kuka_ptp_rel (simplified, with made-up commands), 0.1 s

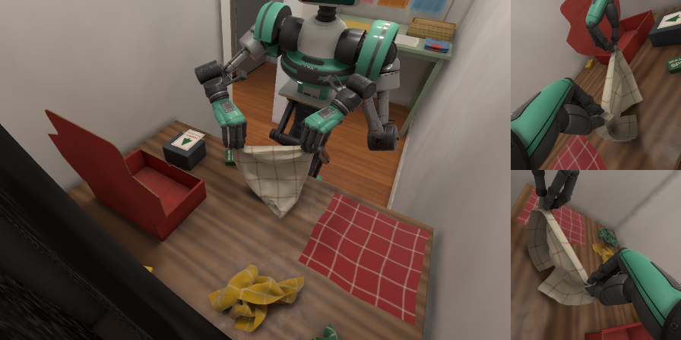R joints 55 27 -33 97 70 -78 -23, 541 -43 203, 8 16 -98, 41 89 18, 0, tips 13 41 124, 22 54 127, 4 52 126, -13 47 122, -28 49 109. L joints 22 24 -7 137 39 -95 4, 438 137 205, 16 -10 -98, -84 51 -18, 0, tips 14 -38 125, 22 -51 126, 4 -51 127, -12 -47 122, -28 -49 109. Torso joints 260. Base. Camera 1049 300 694, -62 -34 -70, -51 86 4

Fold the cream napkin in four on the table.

R: PTP_REL {A1 -0.06, A2 0.08, A3 0.05, A4 0.09, A5 0.05, A6 -0.01, A7 0.00}
L: PTP_REL {A1 0.03, A2 -0.01, A3 -0.05, A4 -0.01, A5 -0.04, A6 -0.01, A7 0.02}
L: GRIP(0.1)
